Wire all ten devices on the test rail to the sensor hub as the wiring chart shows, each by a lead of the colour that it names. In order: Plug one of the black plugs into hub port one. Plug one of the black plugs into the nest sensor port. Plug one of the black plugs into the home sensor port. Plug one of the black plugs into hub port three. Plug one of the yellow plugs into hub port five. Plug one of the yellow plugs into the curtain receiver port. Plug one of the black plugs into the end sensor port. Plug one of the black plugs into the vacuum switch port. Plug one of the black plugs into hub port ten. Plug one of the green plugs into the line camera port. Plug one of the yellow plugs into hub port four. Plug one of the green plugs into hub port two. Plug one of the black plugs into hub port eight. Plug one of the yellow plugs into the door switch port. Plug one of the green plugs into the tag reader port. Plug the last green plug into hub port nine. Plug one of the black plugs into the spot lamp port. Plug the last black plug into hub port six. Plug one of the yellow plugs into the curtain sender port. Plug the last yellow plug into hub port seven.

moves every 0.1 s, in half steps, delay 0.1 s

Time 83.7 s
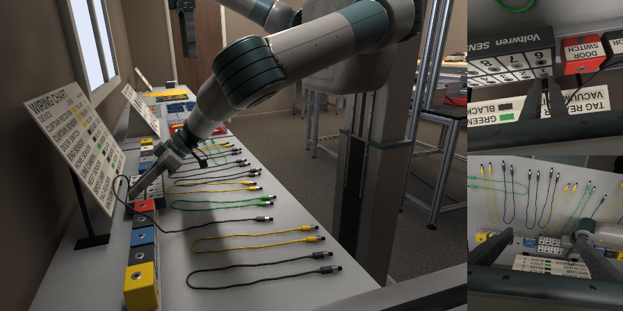C521 R466505479500600500526500403128e471435564 L422592426425562480526500403014e505508374

L501496498
hold
hold
hold
L503496500500500500510
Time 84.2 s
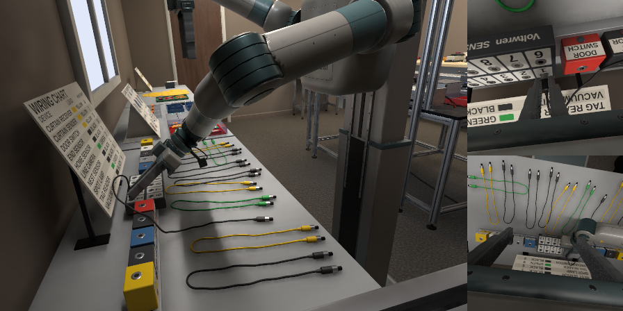C521 R466505479500600500526500403128e471435564 L422592426426564480526500403014e505507374

L503496500500500500508
L503496500
hold
L510486503501500496500
L527466508503500487500
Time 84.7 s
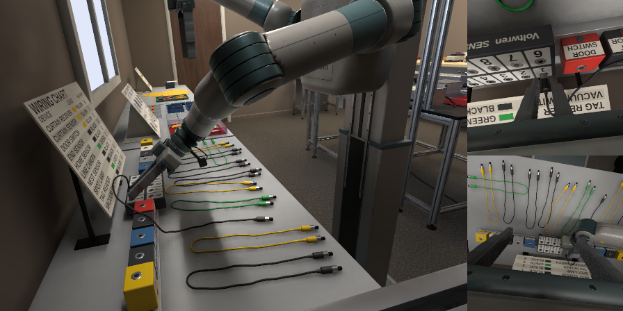C521 R466505479500600500526500403128e471435564 L422591426426564480526500403022e505507373

L548446510504500475500
L569432508504504462500e502412478
L588434504504506455540e508398471
L601442497505508451540e513402467
Re498508496 L611460490505510448524e521420466
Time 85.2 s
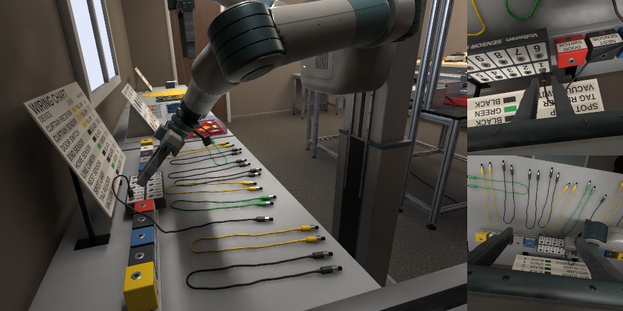C521 R466505479500600500526500403128e471435564 L433581427440578483524497403055e507490368

L618472485505510448500e525436464
Re497500498 L620484482505510448500e527450465
L621492477505508448500e527462468
L621502477505508448500e526476470
L620506476503508447500
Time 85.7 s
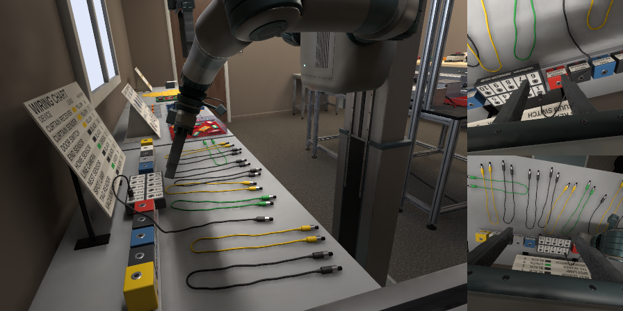C521 R466505479500600500526500403128e471435564 L457576424470595489515494401064e513480360

L620512476503508447500
L619518473503510447500
L618524472506510446500
L616526471506508446500
Re498504499 L615532472505508448500e510528487
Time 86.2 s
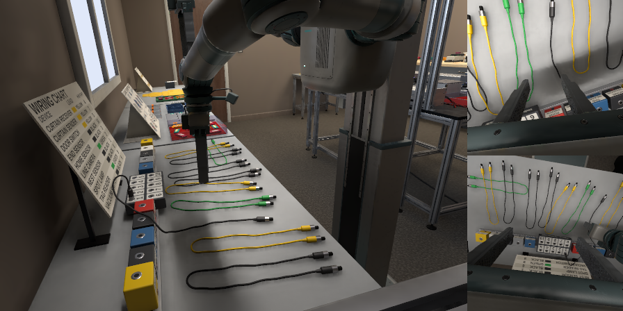C521 R466505479500600500526500403128e471434564 L480580419505600494506493400064e517481355

L613536471505508448500
L610542472504508450500
L606548474504508450500
L597554476504510450500
L584560479504510450500
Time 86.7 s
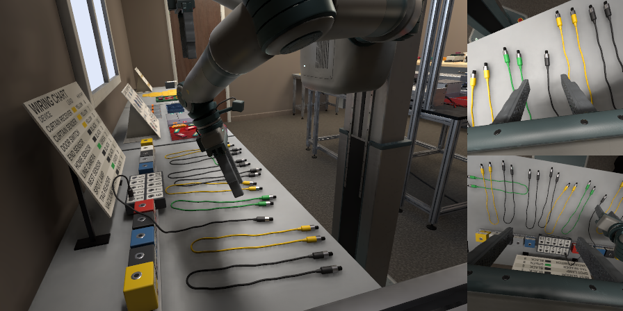C521 R466505479500600500526500403128e471434564 L503588413540592496499496400064e519490354

L565560485503508454500
L543552490503506464500
L524538496501504476500
hold
hold
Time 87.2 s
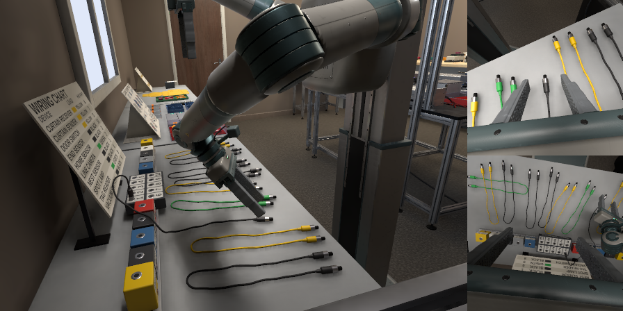C521 R466505479500600500526500403128e471434564 L513599411563577496493500400064e516502358

hold
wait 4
L500498500
L501500498
hold
hold
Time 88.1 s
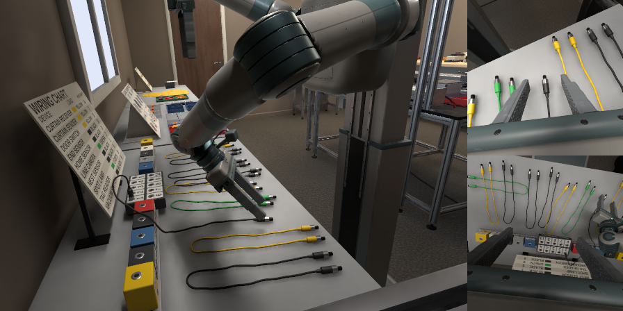C521 R466505479500600500526500403128e471434564 L513600410564577495493500400064e516502358

hold
L500514503500500500461e493508509
L502530504e493520512
L502538504e491524515
L502536504500498500500e492522514
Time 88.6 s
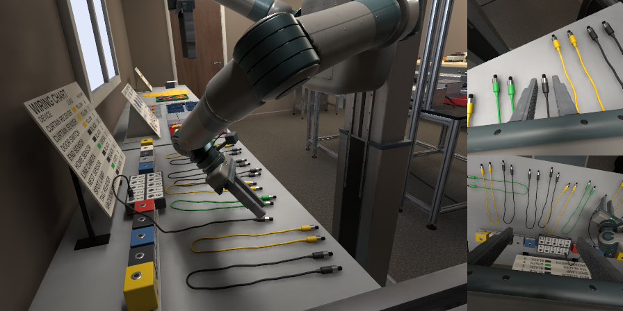C521 R466505479500600500526500403128e471435564 L513603411564577495493500400025e515504360

L502526501e494516511
L502516501e497512508
Le499508504
L502502501
hold
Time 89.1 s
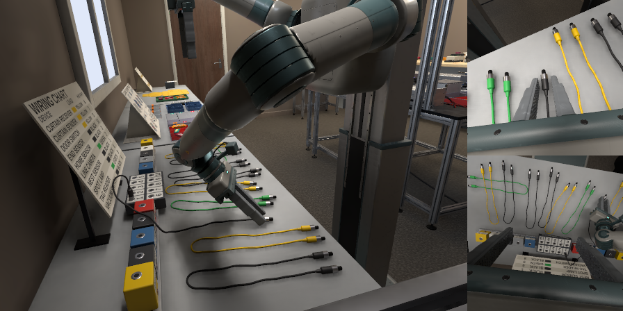C521 R466505479500600500526500403128e471435564 L513607411564576496494500400025e515506361

L503498500500500500475
hold
hold
L502498501
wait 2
L497476500498500509500
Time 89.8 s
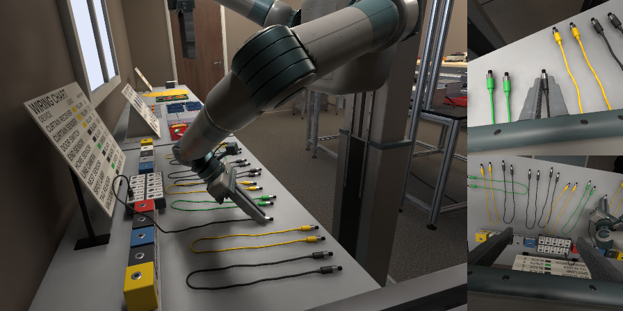C521 R466505479500600500526500403128e471435564 L513607411564576496494500400013e515506361

L491450498498498519500
L477426497498496532500
L465416496498494539500
L449414491497492546500
L436418488496492548500e532418462
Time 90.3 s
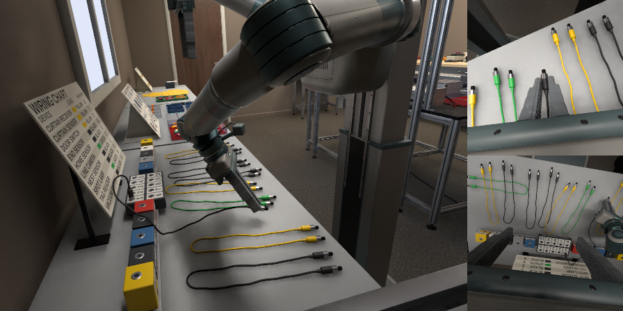C521 R466505479500600500526500403128e471435564 L508594410547588496497497400013e520493353

L426426488495492549500
L419432488495492549500
L414440487496492550500
L410444486496492550500
L407452483496492550500
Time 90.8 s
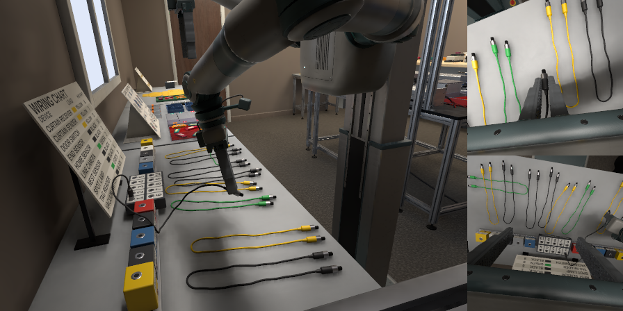C521 R466505479500600500526500403128e471435564 L491581406513599494504494400013e527481347

L404458484496492550500e518476486
L401464484495492552500
L401468484495492552500
L399476483495492552500
L399482483495492552500
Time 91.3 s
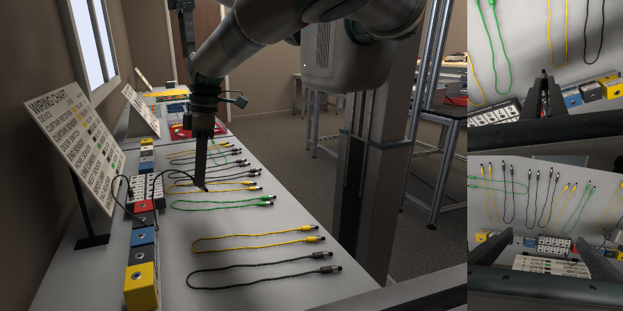C521 R466505479500600500526500403128e470434564 L470574402478597490513493401013e531478344

L398492482495492552500e501528498
L398500482495492552500e497540500
L399512483495492552500e492554504
Re498504496 L404522484495492552500e491568505
L415538485495492552500e495588506
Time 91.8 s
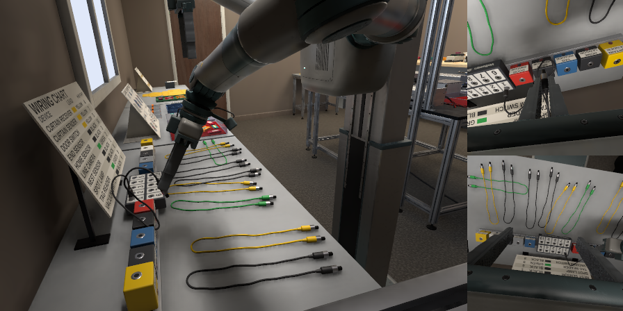C521 R466505479500600500526500403128e471435564 L449575398447583485521495402013e530486344

L430546486496492550500e497600510
L452546490497494543500e500590510
L471540495497496533500
L486524499
hold
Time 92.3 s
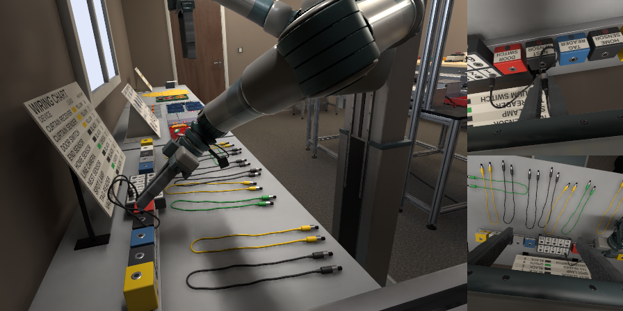C521 R466505479500600500526500403128e471435564 L439583396427565480526499403013e530502345

L499502502499500504500
hold
hold
hold
L504504501
L504508501500500503500
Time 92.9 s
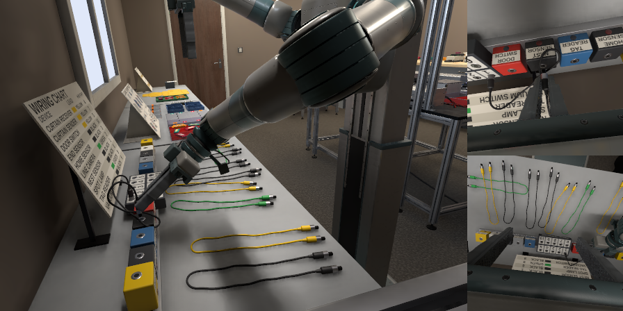C521 R466505479500600500526500403128e471435564 L438584396426564480525499403013e530503346

L503512502
L502514501
L502518501
L502522501
L502526501
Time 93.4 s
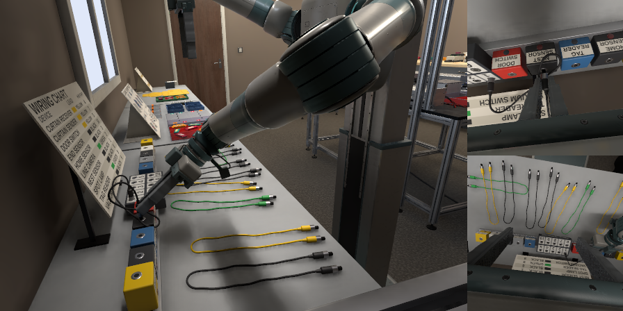C521 R466505479500600500526500403128e471435564 L438587396425563480525500403013e531506346

L502530501
L503528500
L503524500
L503506500
L503498500e493486502
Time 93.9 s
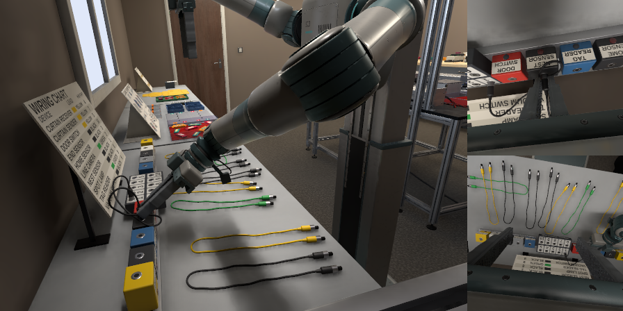C521 R466505479500600500526500403128e471435564 L438589396424561480526500403013e531509346

L503496500
hold
hold
hold
hold
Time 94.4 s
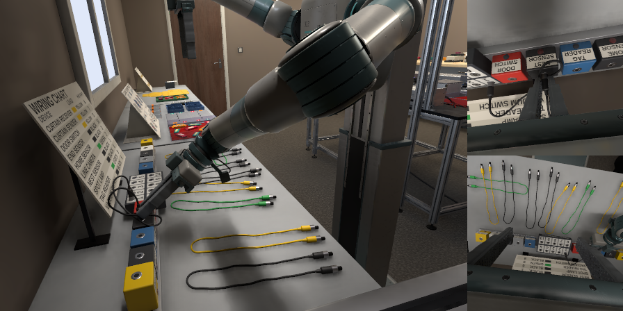C521 R466505479500600500526500403128e471435564 L438589396425563480525500403013e530507346

L503496502498500499510
L503496502498500499509
L503496502
hold
L504494501
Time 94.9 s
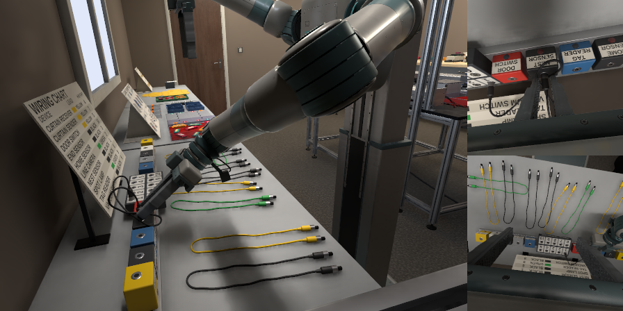C521 R466505479500600500526500403128e471435564 L439588396425563480525499403022e530506346

L519476505502500491500
L538456509505500481500
L564436509507500468500
L588430504509502459540e520404475
L608438495508504453540e533400467
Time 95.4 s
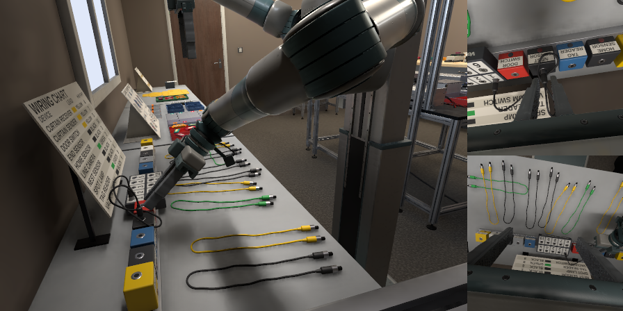C521 R466505479500600500526500403128e471435564 L447580397435574482525499403024e533496343

Re498504496 L621454487508504451540e540408468
L629472481509504449500
L632484476508504448500
L632494473509504446500
L633502472509504446500
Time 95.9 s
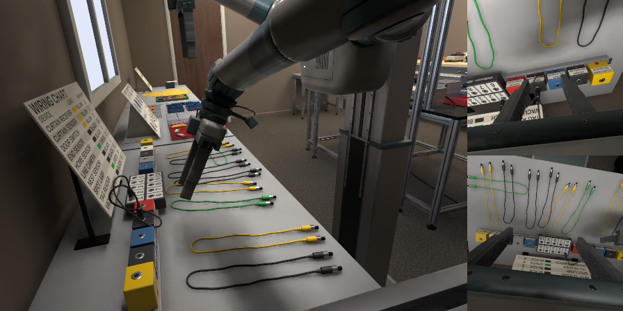C521 R466505479500600500526500403128e471435564 L472574393464592489521497402064e543482336

L633508469510504447500e552476475
L631514468509504449500e547484478
L630520466509504449500e543490480
L630522466508504448500
L628528465508504448500
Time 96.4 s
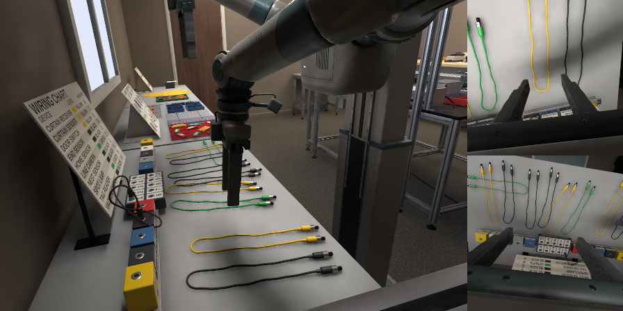C521 R466505479500600500526500403128e471435564 L499577386498600497517497402064e554478331

L625530465508504448500
L625538465508504448500
L624540464509504449500
L623548466509504449500
Re497504498 L615552465508504451500e507552498
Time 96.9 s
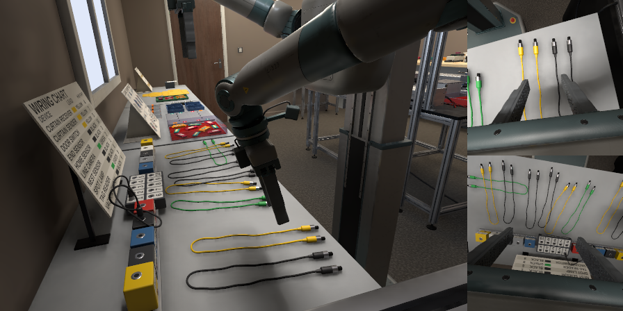C521 R466505479500600500526500403128e471435564 L524585379533594503513498401064e560483328

L603560471506504449500
L587562476507504452500
L561558484506502459500
L537548491503502470500
L518532496
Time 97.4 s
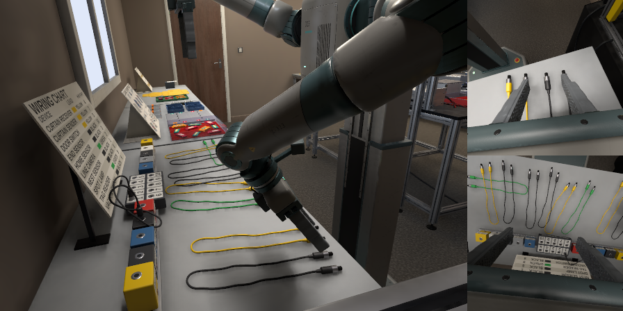C521 R466505479500600500526500403128e471435564 L540598374561579507511500401064e556494330

L510514500501502493500
hold
L503498502500500500500
L502498501
hold
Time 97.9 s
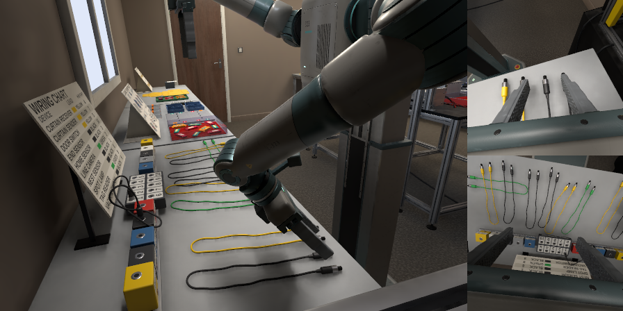C521 R466505479500600500526500403128e471435564 L541600374564577507510500401064e554496331

L500508503500500500461
L500526503e496528505
L502538504500498500500e498540506
L503538502
L502530501
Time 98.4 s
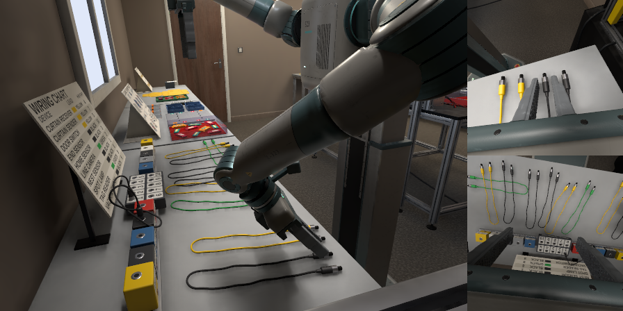C521 R466505479500600500526500403128e471435564 L541605374564576507511500401025e554501332

L502520501
hold
L500504503
hold
L500498503499500502475
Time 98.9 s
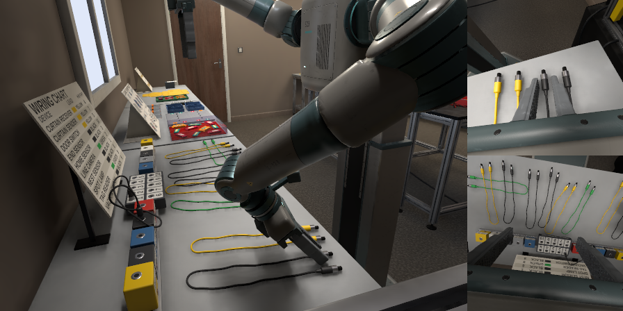C521 R466505479500600500526500403128e471435564 L541608374564576507511500401026e554502332

hold
hold
L503498502500500500500
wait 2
L502498501
hold
L499494502
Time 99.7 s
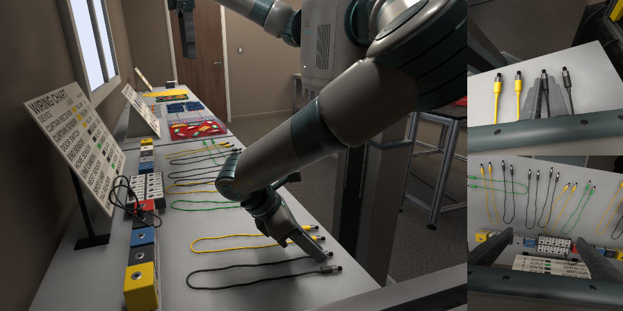C521 R466505479500600500526500403128e471435564 L541608374564577507511500401013e554502332

L493472502498500509500
L484444501497500518500
L466420499495498529500
L444410497493496538500
L425410495493496545500
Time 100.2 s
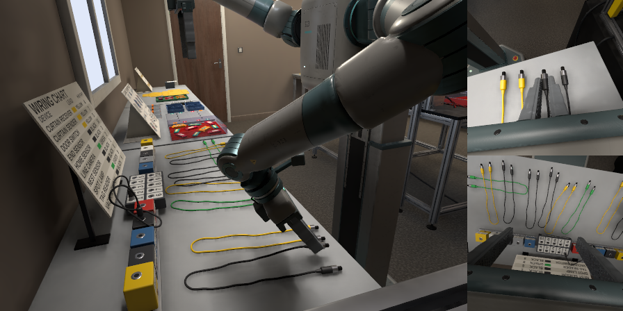C521 R466505479500600500526500403128e471435564 L536597373552585505512499401013e561495328

L409418493490496548500
L399428493492496549500e527458491
L394436494492496549500e521462493
L389442493492496549500
L386448493491496551500
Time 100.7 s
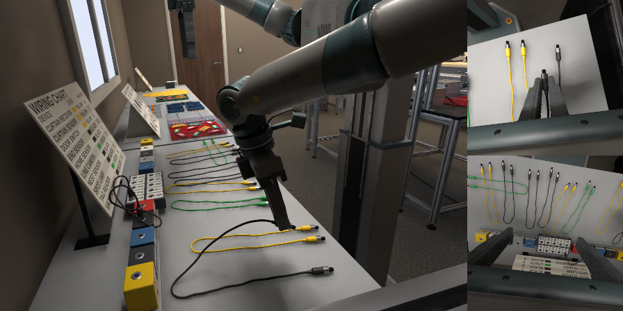C521 R466505479500600500526500403128e471435564 L516583371520598501516497401014e568486326

L384454493491496551500
L383460491491496551500
L381466491491496551500e493496502
L381472491491496551500e492498501
L378476491491496551500e485504503
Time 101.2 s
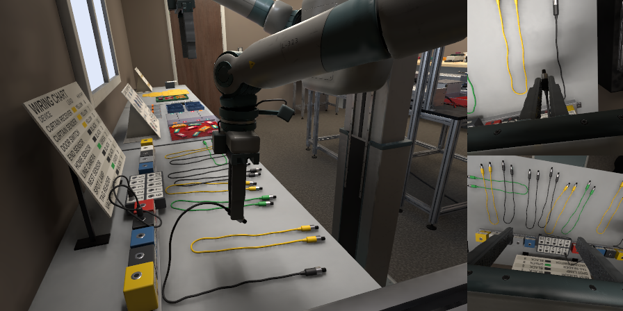C521 R466505479500600500526500403128e471435564 L491575369485599494520497402013e568485326

Re498506496 L378482491491496551500e482512504
Re496506495 L378490491492498552500e477522507
Re495502496 L376498490492498552500e474530508
L379510490492496552500e469542511
L383522488491496551500e463554515
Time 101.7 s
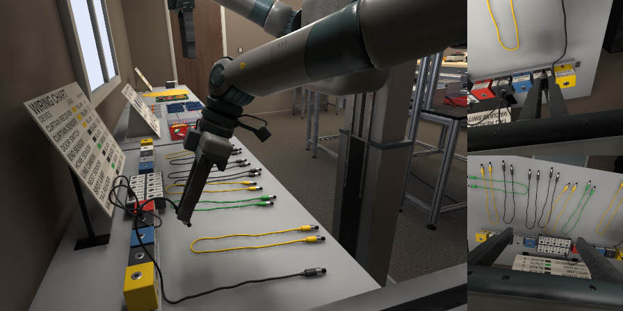C521 R466505479500600500526500403128e471435564 L466574366452587487523498403013e564489327

L395536489490496553500e468568516
L411546491491496551500
L438548495493498542500
L461542498496498532500
L483526499497500520500
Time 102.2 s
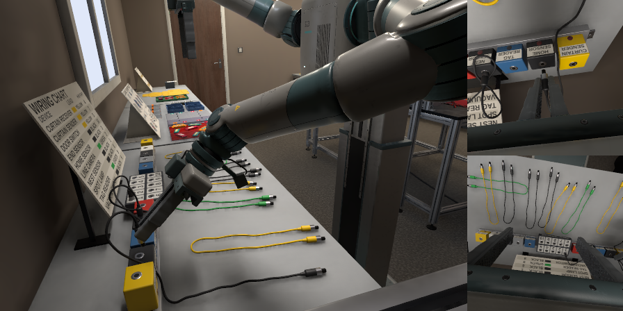C521 R466505479500600500526500403128e470435564 L448582363428567481526500403013e559502330

L494514501
hold
hold
hold
hold
L502502504497500500500
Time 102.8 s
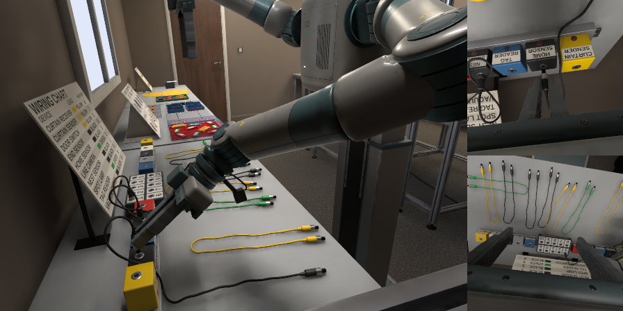C521 R466505479500600500526500403128e470435564 L447584363425563480526501403013e560505330

L502506504
L502510504496500502500
L502512501
L502516501
L502522501
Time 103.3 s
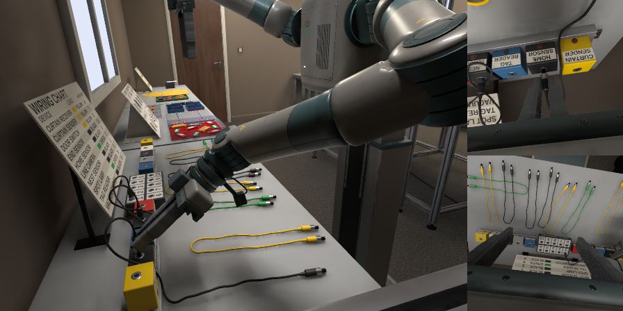C521 R466505479500600500526500403128e470435564 L447586363425562479526499403013e559507331

L502526501
L502530501
L502526501
hold
L502506501
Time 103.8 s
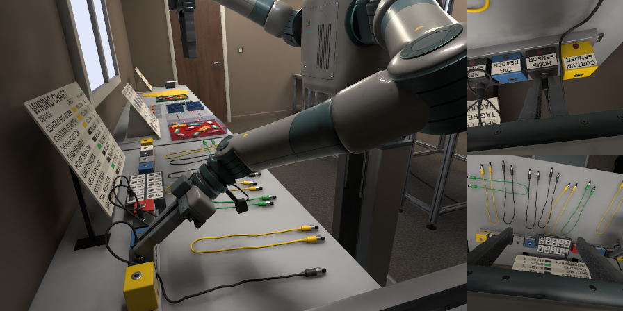C521 R466505479500600500526500403128e470435564 L447589363424561479526499403013e559510331

L502498501
L502494501
hold
hold
hold
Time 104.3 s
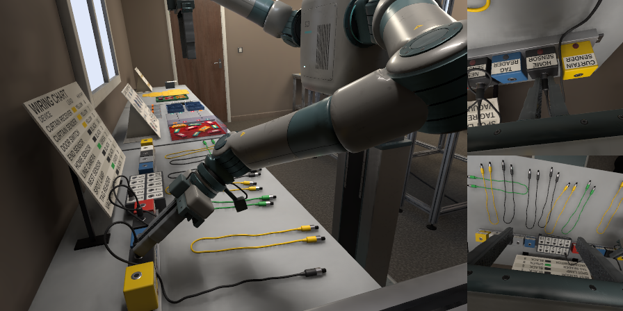C521 R466505479500600500526500403128e470435564 L447589363425563479526499403013e559509331

hold
L500494503500500500510
L500494503500500500508
hold
L503498502
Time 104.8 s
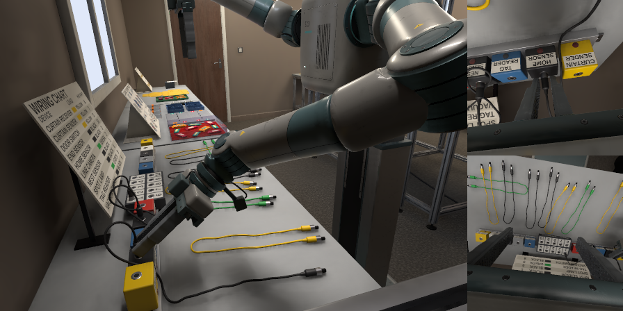C521 R466505479500600500526500403128e470435564 L447588363425563480526499403021e559509331

L505496504
L519478507502500491500e495472496
L537458511505500481500
L557438511507500468500
L574434512507502458540
L590440511510502452540
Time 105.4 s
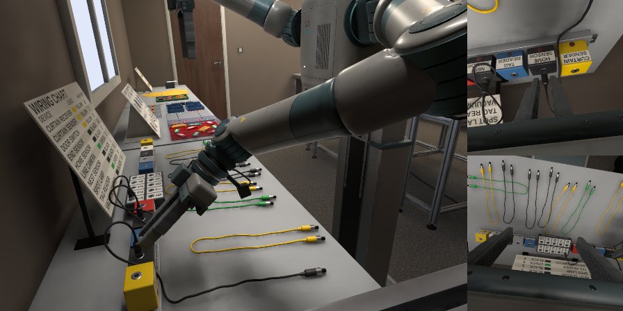C521 R466505479500600500526500403128e470435564 L453582364432571481526499403021e561499329

L602452508509502449531
L609468506510504447500
L614482502510504447500e523452490
Re498502499 L614492502512504449500e519460495
L616498501510502447500
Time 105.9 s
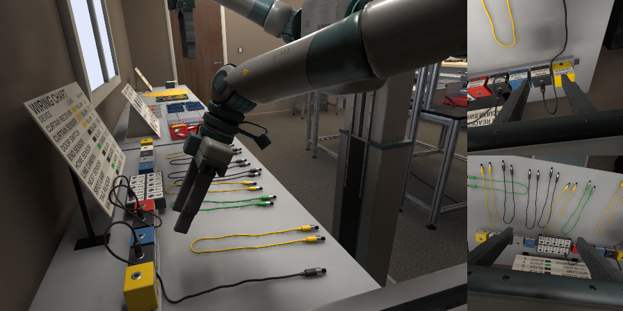C521 R466505479500600500526500403128e470435564 L474574365460591488523497403064e567487326

L615506498510502447500
L615512498509504449500
L614518497509504449500
L613522494509504449500
Re498502499 L612528493510502447500e490502503
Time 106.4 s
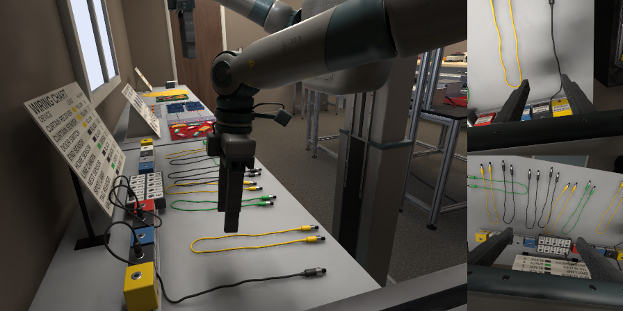C521 R466505479500600500526500403128e471435564 L497577364494600496520497402064e571485325

L610534494510502447500e484508505
L608538495509502449500e479510504
L605542495509502449500
L600548491509502449500
L596554493509502449500
